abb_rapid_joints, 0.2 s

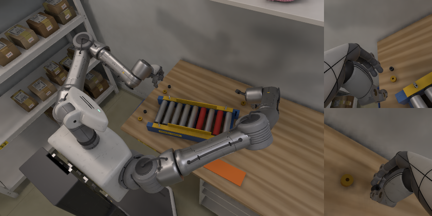R joints 92 59 -118 63 -81 30 -143, 788 -374 41, -1 1 -100, 99 -16 -1, 11, tips 16 37 134, 26 62 135, 7 66 134, -11 47 60. L joints 91 55 -82 136 62 -97 118, 560 109 180, 0 1 -100, -95 -31 0, 39, tips 14 -23 134, 26 -77 135, 7 -78 136, -11 -43 71. Torso joints 633. Base. Camera -41 -505 1103, 41 43 -80, 59 -80 -12
T_ROB_R: MoveAbsJ [91.8,59.1,-117.6,63.3,-81.3,29.8,-143.2], vmax, fine, tool0;
T_ROB_R: g_MoveTo 10.7;
T_ROB_R: Set_thumb [16.4,37.2,134.0];
T_ROB_R: Set_index [26.3,62.2,135.1];
T_ROB_R: Set_middle [6.9,65.9,134.1];
T_ROB_R: Set_ring [-10.8,47.1,60.0];
T_ROB_L: MoveAbsJ [91.2,55.1,-81.9,136.3,61.7,-96.5,118.5], vmax, fine, tool0;
T_ROB_L: g_MoveTo 38.6;
T_ROB_L: Set_thumb [14.0,-22.8,133.8];
T_ROB_L: Set_index [26.0,-77.4,135.4];
T_ROB_L: Set_middle [6.9,-77.9,135.5];
T_ROB_L: Set_ring [-10.8,-43.3,71.3];
Set_torso [633.2];
Set_base [0.0,0.0,0.0];

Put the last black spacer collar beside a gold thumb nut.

T_ROB_R: MoveAbsJ [90.9,58.4,-117.8,63.0,-82.2,28.6,-142.0], vmax, fine, tool0;
T_ROB_R: g_MoveTo 0.0;
T_ROB_R: Set_thumb [16.4,49.8,130.1];
T_ROB_R: Set_index [24.4,55.8,132.5];
T_ROB_R: Set_middle [6.8,61.2,132.2];
T_ROB_R: Set_ring [-10.8,46.5,60.1];
T_ROB_L: Set_thumb [13.7,-23.0,133.8];
T_ROB_L: Set_middle [7.0,-78.1,135.6];
T_ROB_L: Set_ring [-10.8,-43.3,71.4];
